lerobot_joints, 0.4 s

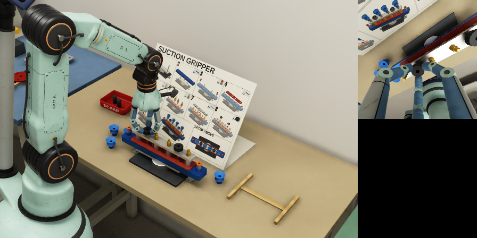R joints -5 -9 127 -1 52 143, 301 28 976, 0 0 -100, -74 -68 0, 25, tips 0 -20 147, 19 9 148, -16 12 147. Torso joints 191. Base. Camera -428 -1112 1966, 49 65 -58, 81 -59 2
{"j1.pos": -5.0, "j2.pos": -9.4, "j3.pos": 126.7, "j4.pos": -0.8, "j5.pos": 52.3, "j6.pos": 142.9, "grip.pos": 17, "thumb_x.pos": 0.0, "thumb_y.pos": -19.6, "thumb_z.pos": 147.0, "index_x.pos": 19.4, "index_y.pos": 8.7, "index_z.pos": 148.3, "middle_x.pos": -15.8, "middle_y.pos": 12.3, "middle_z.pos": 147.3, "t1.pos": 191.4, "forward.pos": 0.0, "left.pos": 0.0, "turn_left.pos": 0.0}

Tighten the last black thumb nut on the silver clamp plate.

{"j1.pos": -5.0, "j2.pos": -9.0, "j3.pos": 126.8, "j4.pos": -0.9, "j5.pos": 52.1, "j6.pos": 167.9, "grip.pos": 7, "thumb_x.pos": 0.0, "thumb_y.pos": -17.0, "thumb_z.pos": 146.0, "index_x.pos": 14.2, "index_y.pos": 9.8, "index_z.pos": 145.9, "middle_x.pos": -14.0, "middle_y.pos": 6.7, "middle_z.pos": 145.3, "t1.pos": 191.4, "forward.pos": 0.0, "left.pos": -0.1, "turn_left.pos": 0.0}
